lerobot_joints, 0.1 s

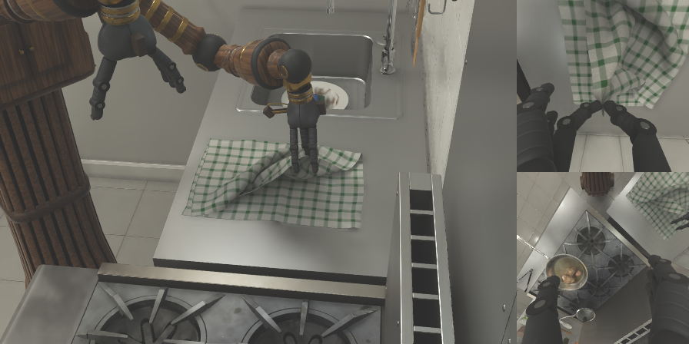R joints 110 -22 7 8 -115 -65, 666 29 583, 0 0 -100, 0 100 0, 126, tips 0 -75 145, 23 74 147, 0 74 147, -23 74 147. L joints 23 37 88 31 -104 -51, 569 497 174, 13 9 -99, -66 75 -2, 0, tips 0 10 146, 23 -77 145, 0 -7 148, -23 -77 145. Torso joints 938. Camera 1598 -367 1225, -63 43 -64, 59 80 -4
{"right_j1.pos": 110.2, "right_j2.pos": -22.2, "right_j3.pos": 6.7, "right_j4.pos": 8.3, "right_j5.pos": -115.3, "right_j6.pos": -65.5, "right_grip.pos": 100, "right_thumb_x.pos": 0.0, "right_thumb_y.pos": -75.3, "right_thumb_z.pos": 145.1, "right_index_x.pos": 23.0, "right_index_y.pos": 73.6, "right_index_z.pos": 146.7, "right_middle_x.pos": 0.0, "right_middle_y.pos": 73.6, "right_middle_z.pos": 146.7, "right_ring_x.pos": -23.0, "right_ring_y.pos": 73.6, "right_ring_z.pos": 146.7, "left_j1.pos": 23.0, "left_j2.pos": 36.8, "left_j3.pos": 88.1, "left_j4.pos": 31.3, "left_j5.pos": -103.6, "left_j6.pos": -51.2, "left_grip.pos": 0, "left_thumb_x.pos": 0.0, "left_thumb_y.pos": 10.5, "left_thumb_z.pos": 146.1, "left_index_x.pos": 23.0, "left_index_y.pos": -77.5, "left_index_z.pos": 145.1, "left_middle_x.pos": 0.0, "left_middle_y.pos": -6.7, "left_middle_z.pos": 148.0, "left_ring_x.pos": -23.0, "left_ring_y.pos": -77.3, "left_ring_z.pos": 145.2, "t1.pos": 938.1}

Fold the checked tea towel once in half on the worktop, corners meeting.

{"right_j1.pos": 109.4, "right_j2.pos": -22.2, "right_j3.pos": 8.2, "right_j4.pos": 8.0, "right_j5.pos": -116.0, "right_j6.pos": -65.4, "right_grip.pos": 100, "right_thumb_x.pos": 0.0, "right_thumb_y.pos": -75.3, "right_thumb_z.pos": 145.1, "right_index_x.pos": 23.0, "right_index_y.pos": 73.6, "right_index_z.pos": 146.8, "right_middle_x.pos": 0.0, "right_middle_y.pos": 73.6, "right_middle_z.pos": 146.8, "right_ring_x.pos": -23.0, "right_ring_y.pos": 73.6, "right_ring_z.pos": 146.8, "left_j1.pos": 27.4, "left_j2.pos": 33.2, "left_j3.pos": 83.1, "left_j4.pos": 25.5, "left_j5.pos": -102.2, "left_j6.pos": -53.9, "left_grip.pos": 0, "left_thumb_x.pos": 0.0, "left_thumb_y.pos": -9.3, "left_thumb_z.pos": 136.3, "left_index_x.pos": 23.0, "left_index_y.pos": -77.8, "left_index_z.pos": 145.2, "left_middle_x.pos": 0.0, "left_middle_y.pos": 22.0, "left_middle_z.pos": 131.3, "left_ring_x.pos": -23.0, "left_ring_y.pos": -77.8, "left_ring_z.pos": 145.1, "t1.pos": 938.0}
